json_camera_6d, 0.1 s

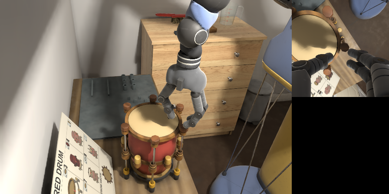R 104 59 730, -3 82 57, 87 30 -38, 33, tips 0 -29 177, 15 27 178, -15 27 178. Base. Camera 782, 3 -81 -58
{"arm": {"position": [0.104, 0.059, 0.730], "rotation": [0.485, -0.489, 0.725, 0.874, 0.302, -0.381], "gripper": 0.033, "thumb": [0.000, -0.029, 0.177], "index": [0.015, 0.027, 0.178], "middle": [-0.015, 0.027, 0.178]}, "base": [0.000, 0.000, 0.000]}

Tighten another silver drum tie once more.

{"arm": {"position": [0.117, 0.075, 0.750], "rotation": [0.342, -0.536, 0.771, 0.939, 0.212, -0.269], "gripper": 0.033, "thumb": [0.000, -0.029, 0.177], "index": [0.015, 0.027, 0.178], "middle": [-0.015, 0.026, 0.178]}, "base": [0.000, 0.000, 0.000]}
